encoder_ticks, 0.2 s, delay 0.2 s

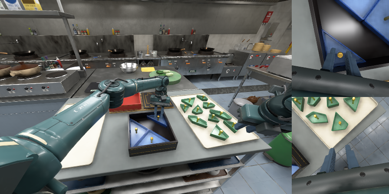R joints 108 55 -99 119 -100 79 -115, 477 -212 1018, 42 0 -91, 0 -100 0, 25. L joints 88 9 -103 37 110 -95 -144, 564 124 884, -32 -5 -95, -15 99 -1, 25. Torso joints 371. Base. Head 21 33. Camera 112 32 1319, 78 30 -55, 36 -93 0
3277,2671,919,3397,907,2947,740,25,3045,2149,881,2473,3303,965,412,25,371,0,0,2048,2288,2426

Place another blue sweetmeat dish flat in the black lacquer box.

3278,2672,920,3398,907,2947,740,25,3073,2160,897,2495,3305,938,429,25,371,0,0,2048,2288,2426
